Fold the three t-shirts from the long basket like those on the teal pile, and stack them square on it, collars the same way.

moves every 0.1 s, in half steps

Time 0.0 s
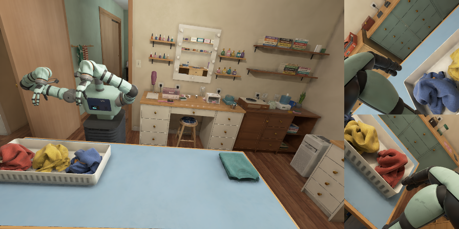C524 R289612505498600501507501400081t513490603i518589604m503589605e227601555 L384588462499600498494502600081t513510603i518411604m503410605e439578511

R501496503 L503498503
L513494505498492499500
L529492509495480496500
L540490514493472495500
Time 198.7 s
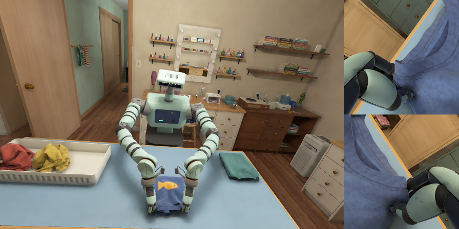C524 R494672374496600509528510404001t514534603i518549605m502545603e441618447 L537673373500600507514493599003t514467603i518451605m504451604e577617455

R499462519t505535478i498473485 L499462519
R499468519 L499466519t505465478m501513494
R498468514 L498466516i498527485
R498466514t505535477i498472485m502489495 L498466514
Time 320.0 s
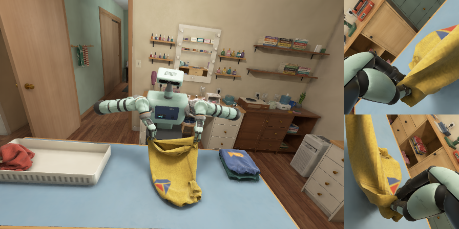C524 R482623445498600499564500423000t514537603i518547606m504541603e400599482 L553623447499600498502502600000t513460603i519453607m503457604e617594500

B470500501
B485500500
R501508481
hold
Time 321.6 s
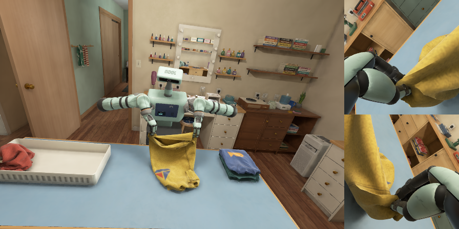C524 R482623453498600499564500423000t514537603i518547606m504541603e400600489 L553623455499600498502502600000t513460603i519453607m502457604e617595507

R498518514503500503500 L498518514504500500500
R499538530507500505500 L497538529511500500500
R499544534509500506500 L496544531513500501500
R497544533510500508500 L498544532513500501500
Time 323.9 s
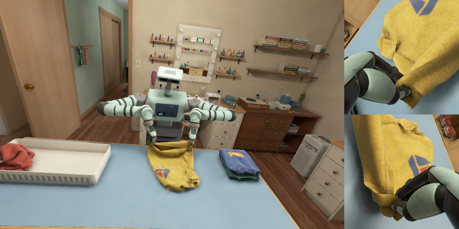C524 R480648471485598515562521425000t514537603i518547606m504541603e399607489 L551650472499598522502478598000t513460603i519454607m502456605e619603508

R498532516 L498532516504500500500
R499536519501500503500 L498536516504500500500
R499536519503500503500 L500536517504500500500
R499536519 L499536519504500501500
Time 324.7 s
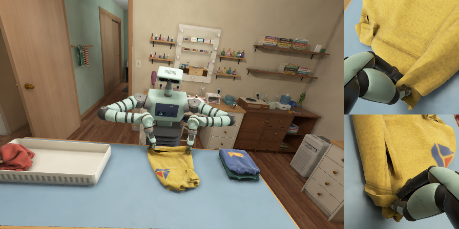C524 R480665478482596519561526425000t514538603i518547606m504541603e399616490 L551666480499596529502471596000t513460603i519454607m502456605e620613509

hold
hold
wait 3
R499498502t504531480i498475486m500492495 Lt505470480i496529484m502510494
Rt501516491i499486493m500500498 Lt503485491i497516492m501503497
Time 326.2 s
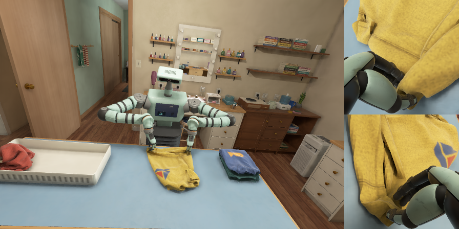C524 R480666478482596519561527425017t513525604i518554605m503554605e399617490 L551667480499596529502471596017t513475605i517446605m503446606e620614509

hold
hold
hold
hold
Rt500494500i500505500m500505500 Lt500505500i500496500m500496500
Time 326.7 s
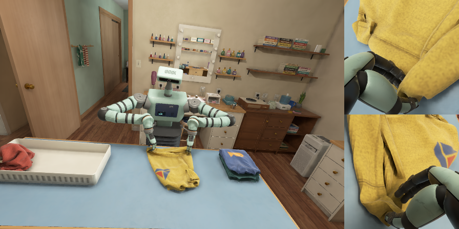C524 R480666478482596519561527425026t512520604i518559605m503559605e399617490 L551667480499596529502471596026t513480605i517441605m503441606e620614509

Rt500493500i500507500m500507500 Lt500507500i500493500m500493500
hold
hold
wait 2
Rt500495500i500505500m500504500 Lt500505500i500496500m500496500
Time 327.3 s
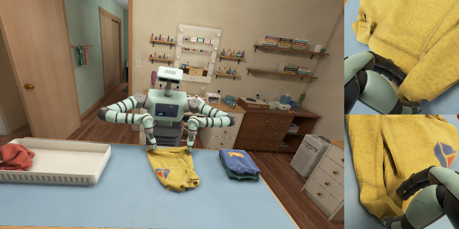C524 R480666478482596519561527425039t512514604i518565605m503566605e399617490 L551667480499596529502471596039t513486605i518434605m503434606e620614509

Rt500493500i500507500m500506500 Lt500507500i500494500m500494500
hold
Li500497500
hold
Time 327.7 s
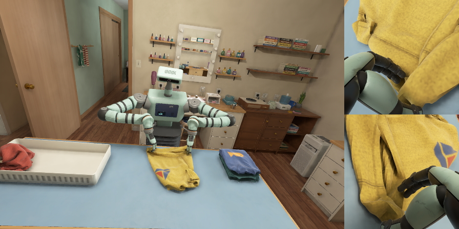C524 R480666478482596519561527425052t512507604i518572605m503572605e399617490 L551667480499596529502471596051t512493605i518429605m503429606e620614509

hold
R498482499500506500500 L502482501498504499500
R496456494500520500500e501474496 L503456497498510499500
R497438492500528500500 L503440493496514500500
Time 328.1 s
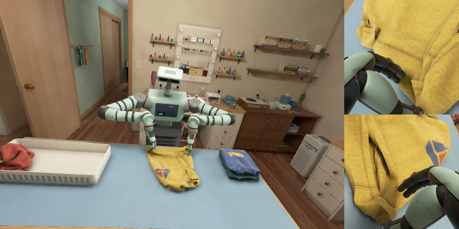C524 R479660477484596521553527420052t512507604i518572605m503572605e399614489 L551661479501596528507472596052t512493605i518428605m503429606e620611509

R497434490500530500500 L504436491496514500500
R496434490500530500500 L504434491496514500500
R496434490500530500500 L504434491496516500500
R496430488498522499500i500499500 L504430491496512500500
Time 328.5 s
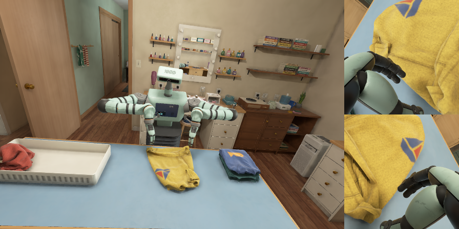C524 R480646475489596524534526410052t512507604i518572605m503572605e401601489 L552647476504597524518476595052t512493605i518428605m503429606e622603511

R497420486 L503420488497506501500
R497414486498500499500t500501500i500498500m500499500 L503414486t500499500i500501500m500501500
R497412486498496499500i500499500 L503412486498502499500
R497412486t501504500i500498500 L503412486497502501500t500497500e489470496
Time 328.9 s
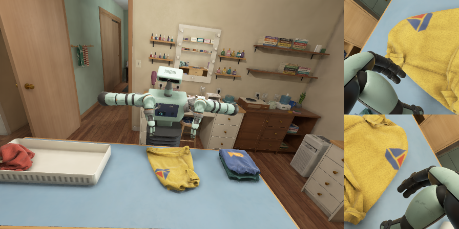C524 R479627471490597523534525409051t512508604i518571605m503571605e401590491 L553628472504597522520478595051t512492605i518429605m503429606e621593512

R497412486498498499500t500501500i500499500m500499500e509466504 L502412486497502501500t501492500i500505500m500503500
R497412486t500503500i500498500 L501412487498502499500t500497500i500502500m500501500
R497414486497498501500t500501500i500499500m500498500 L503414486498502499500t500491499i500507499m500504499
R497412486496496500500t500502500i500499500m500499500 L503412486496502500500t500502500i500499500m500501500
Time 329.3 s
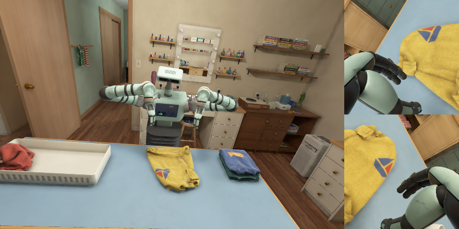C524 R478608467490597521535523409047t513510604i518569605m503570605e403581492 L554609468504598521522479595040t513485604i518434605m503432605e618585512

R497414486t500500501i500499500m500498500 L503410488497502501500t500503500i500499500
R497414486498498499500t500502500m500499500 L503412488498502499500t500504500
R497412486496498499500t500507500i500495500m500498500 L502414486498502499500
R497432490t500502500i500498500m500499500 L503432488497502501500
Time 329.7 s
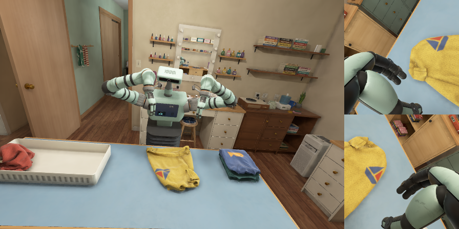C524 R478589464490598519537522410041t513514604i518566605m503568605e407572494 L555590465504598519524480595045t513489604i518432605m503432606e613576511

R499468497t500499500i501500500 L501468496m500501500
Ri500502500 L500492500498500499500
hold
hold
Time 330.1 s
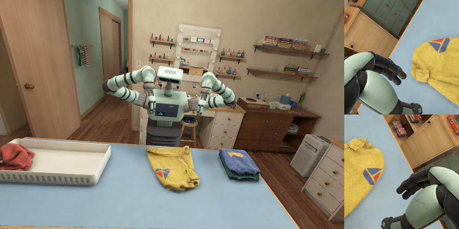C524 R478587463490598519537521410044t513512604i518568605m503568605e408570495 L555588464504598519524481595044t513489604i518432605m503433606e612575510

B504500500
B515500500
B528500500
B537500500
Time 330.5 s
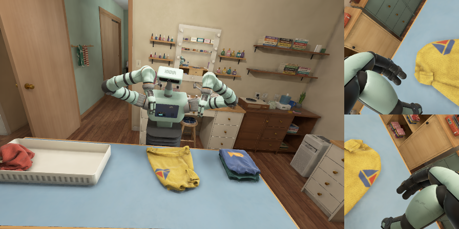C524 R478587456490598518537521410044t513511604i518568605m503568605e409570488 L555588457504598518524482595044t513489604i518432605m503433606e612575504

B537500500
B529500500
B515500500
hold
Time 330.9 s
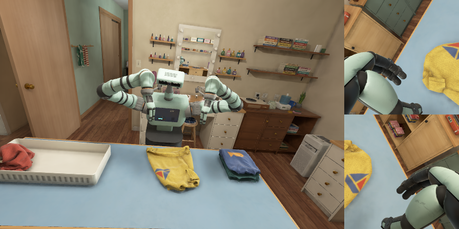C524 R479588443490598520537522410044t513511604i518568605m503568605e409570476 L556589443504598519524480595044t513489604i518432605m503433606e613574492

hold
hold
hold
hold
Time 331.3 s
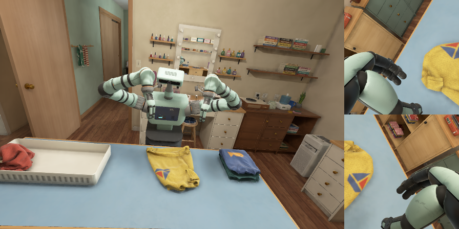C524 R479588445490598519537521410044t513511604i518568605m503568605e409570476 L556588446504598519524481595044t513489604i518432605m503433606e613575492

hold
hold
hold
hold
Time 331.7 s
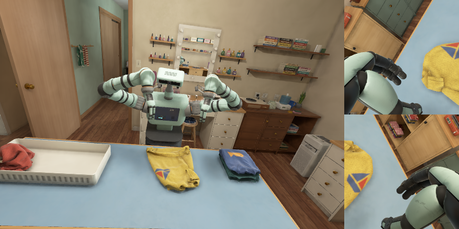C524 R479587445490598519537521410044t513511604i518568605m503568605e409570476 L556588446504598518524481595044t513489604i518432605m503433606e613574492

R522522487498498499500 L512502503497506501500m500499499
R545548473496496499500 L524508499495512502500t500501500
R553556470496494499500 L530510499494512504500m500499500
R552554473495494496500 L531508504494512504500i500499500
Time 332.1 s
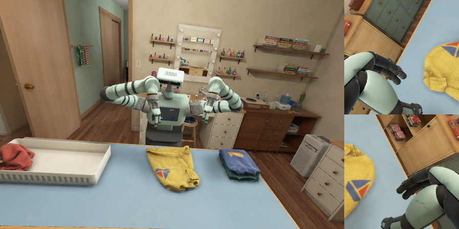C524 R488598439491598517540519411044t513511604i518568605m503568605e414575470 L561590445503599514532485594045t513489604i518432605m503432605e617578494

R550552477495494496500 L527506509494514504500
R548552478494494498500 L525504508495514502500t500501500m500499500
R548554476495494496500 L526506506495512502500
R552554473495494496500 L526508504494512504500t500501500i500499500
